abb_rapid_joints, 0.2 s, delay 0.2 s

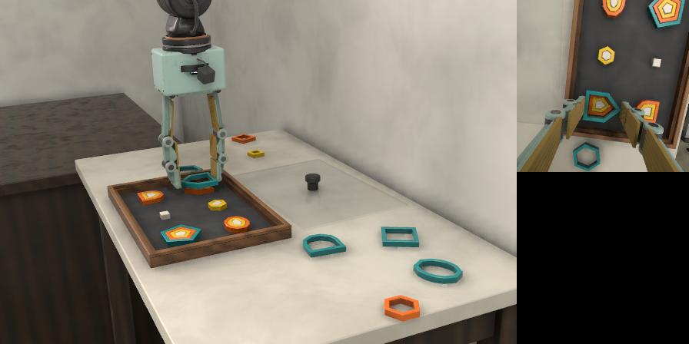R joints -2 65 72 0 44 92, 994 26 49, 0 0 -100, -100 0 0, 69. Torso joints 230. Camera 647 -1132 459, 36 87 -33, 92 -39 -3
MoveAbsJ [-1.6,64.7,71.5,-0.1,43.8,91.7], vmax, fine, tool0;
g_MoveTo 69.4;
Set_torso [230.0];

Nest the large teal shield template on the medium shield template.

MoveAbsJ [-1.5,65.4,71.4,0.0,43.2,91.6], vmax, fine, tool0;
g_MoveTo 58.7;
